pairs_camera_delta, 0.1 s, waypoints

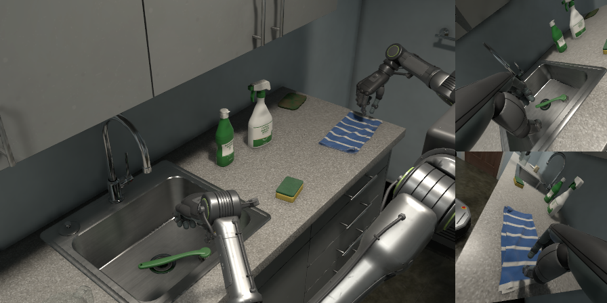R 576 -166 2020, -1 83 55, -91 23 -35, 8, tips 18 38 148, 19 74 149, 7 52 88, -12 48 79, -25 46 71. L -67 208 1310, -6 74 67, 47 62 -63, 44, tips 18 -25 148, 25 -86 149, 5 -86 149, -15 -87 145, -33 -90 130. Camera 1963, -2 -83 -55

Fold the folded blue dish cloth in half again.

R: position x=-40 y=+12 z=-37 rotation rx=-0.3 ry=-12.3 rz=-8.1 grip=+1 thumb thumb_x=+0 thumb_y=+0 thumb_z=+0 index index_x=+1 index_y=+0 index_z=+0 middle middle_x=+0 middle_y=-1 middle_z=+0 ring ring_x=+0 ring_y=+0 ring_z=+0 little little_x=+1 little_y=+0 little_z=+0 | L: position x=+0 y=+0 z=+0 rotation rx=+0.3 ry=+0.1 rz=+0.4 grip=+1 index index_x=+0 index_y=+0 index_z=+1 middle middle_x=+0 middle_y=+0 middle_z=+0 ring ring_x=+0 ring_y=+0 ring_z=+0 little little_x=+0 little_y=+0 little_z=+0
